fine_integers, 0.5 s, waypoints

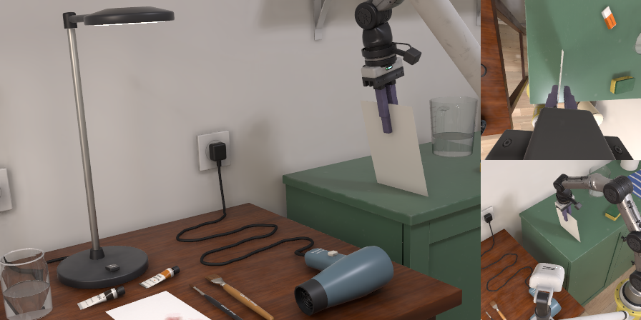R 464 -33 148, 0 -21 -98, -1 -98 21, 12. Camera -466 920 399, 83 -51 -23, -54 -84 -5
46392,-3334,14795,29317,-94,28,1159

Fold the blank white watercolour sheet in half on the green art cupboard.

46373,-4089,10943,29311,-104,42,1159
